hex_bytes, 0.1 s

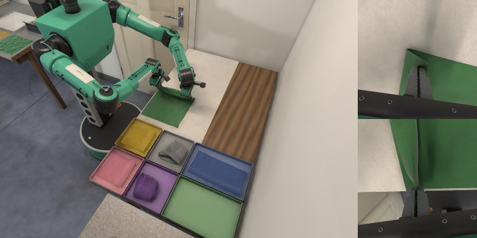R -123 944 1008, 11 96 24, -40 27 -87, 2. L 63 941 917, 11 96 24, -41 27 -87, 2. Base. Camera 1013, 0 79 61, 100 0 0

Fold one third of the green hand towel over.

7F982C80D8427F4801FF680682E80183F7F8802FFF800800800
